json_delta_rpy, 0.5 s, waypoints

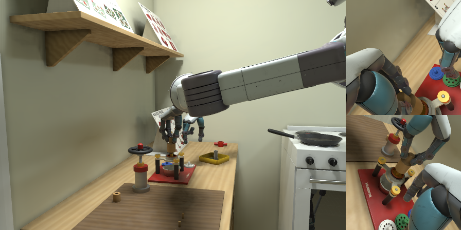R 718 -280 159, 0 0 -100, 61 79 0, 45, tips 21 13 153, 22 103 155, 9 54 92. L 776 -132 189, 0 0 -100, -94 35 0, 12, tips 21 -41 153, 33 -73 155, 9 -75 155. Base. Camera 281 1089 457, 37 -92 -12, -93 -37 -1

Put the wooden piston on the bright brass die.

{"right": {"position": {"x": 0.0, "y": 0.2, "z": 0.0}, "thumb": {"thumb_x": 0.0, "thumb_y": -0.6, "thumb_z": 0.0}, "index": {"index_x": 0.0, "index_y": 0.2, "index_z": 0.0}, "middle": {"middle_x": -0.1, "middle_y": 0.1, "middle_z": 0.5}}, "left": {"position": {"x": 0.1, "y": 0.2, "z": -3.8}, "grip": 0.00, "thumb": {"thumb_x": 0.0, "thumb_y": -8.7, "thumb_z": -2.3}, "index": {"index_x": -0.8, "index_y": 2.9, "index_z": -0.5}, "middle": {"middle_x": -0.2, "middle_y": 5.9, "middle_z": -2.2}}, "base": {"forward": 0.1, "left": 0.1, "turn_left": 0.0}}
